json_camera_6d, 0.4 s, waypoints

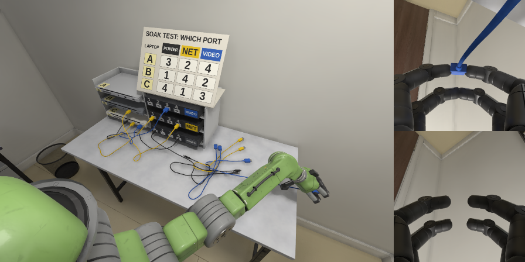R 572 183 396, 53 39 75, -50 -57 65, 20, tips 18 -18 131, 18 18 130, -18 18 131, -18 -18 131. L 485 230 679, 79 47 40, 1 -66 75, 15, tips 18 14 130, 18 -17 130, -18 -5 131, -18 5 131. Base. Head 25 41. Camera 1502, 0 -75 -66
{"right": {"position": [0.572, 0.183, 0.396], "rotation": [-0.679, 0.726, 0.110, -0.503, -0.569, 0.651], "gripper": 0.020, "thumb": [0.018, -0.018, 0.131], "index": [0.018, 0.018, 0.130], "middle": [-0.018, 0.018, 0.131], "ring": [-0.018, -0.018, 0.131]}, "left": {"position": [0.485, 0.230, 0.679], "rotation": [-0.618, 0.585, 0.525, 0.011, -0.661, 0.750], "gripper": 0.015, "thumb": [0.018, 0.014, 0.130], "index": [0.018, -0.017, 0.130], "middle": [-0.018, -0.005, 0.131], "ring": [-0.018, 0.005, 0.131]}, "base": [0.000, 0.000, 0.000], "head": [0.433, 0.722]}

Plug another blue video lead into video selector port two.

{"right": {"position": [0.573, 0.183, 0.397], "rotation": [-0.679, 0.726, 0.109, -0.503, -0.569, 0.650], "gripper": 0.021, "thumb": [0.018, -0.018, 0.131], "index": [0.018, 0.019, 0.130], "middle": [-0.018, 0.018, 0.131], "ring": [-0.018, -0.019, 0.130]}, "left": {"position": [0.523, 0.245, 0.655], "rotation": [-0.611, 0.562, 0.558, 0.076, -0.660, 0.748], "gripper": 0.000, "thumb": [0.019, 0.005, 0.125], "index": [0.018, -0.004, 0.124], "middle": [-0.018, 0.010, 0.121], "ring": [-0.018, -0.010, 0.122]}, "base": [0.000, 0.000, 0.000], "head": [0.433, 0.722]}
